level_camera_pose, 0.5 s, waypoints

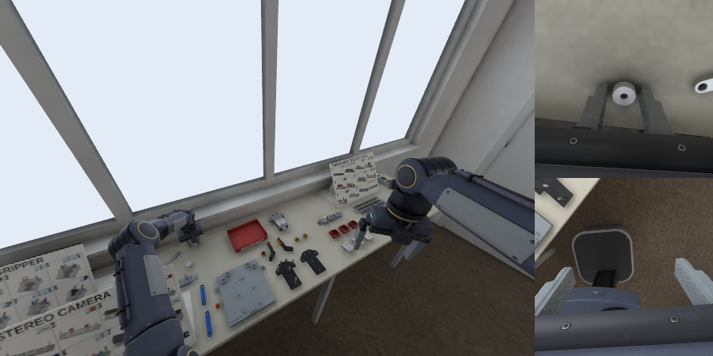R 293 402 279, 0 100 0, 97 0 -24, 110. L -391 813 603, -7 99 12, -86 0 -51, 35. Base. Camera 830, 0 55 83, 100 0 0
R573600320500600500597500476110 L402703401493599512414500449035 B500500500

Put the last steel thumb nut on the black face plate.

L402703401493599511414500449000
